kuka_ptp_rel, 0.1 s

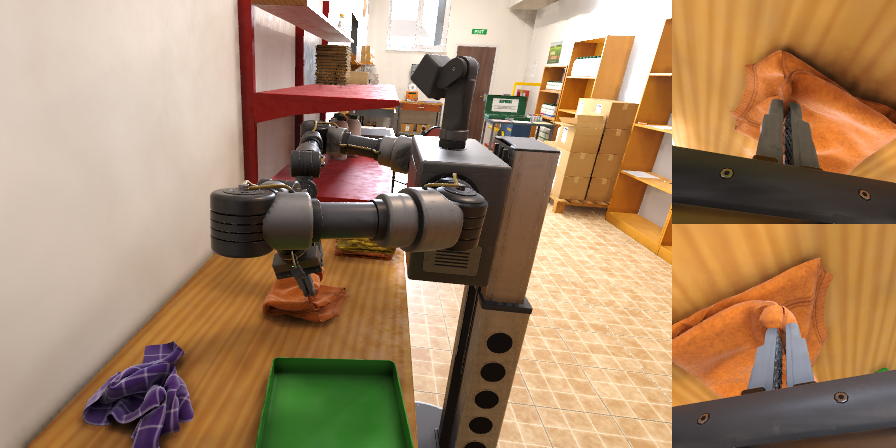R joints 96 18 -100 120 -63 12 109, 369 -48 892, -25 24 -94, -96 7 27, 6. L joints 94 29 -99 125 -65 11 103, 367 102 889, -24 -28 -93, 96 6 -27, 4. Torso joints 682. Base. Camera 209 978 1414, 10 -93 -36, -99 -13 4

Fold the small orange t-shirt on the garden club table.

R: PTP_REL {A1 -0.97, A2 -0.01, A3 -0.32, A4 1.10, A5 0.54, A6 -1.44, A7 -0.41}
R: GRIP(6.7)
L: PTP_REL {A1 -0.62, A2 -0.24, A3 -0.98, A4 0.76, A5 0.78, A6 -1.37, A7 -0.37}
L: GRIP(0.0)
SET_torso({t1 -2.2})
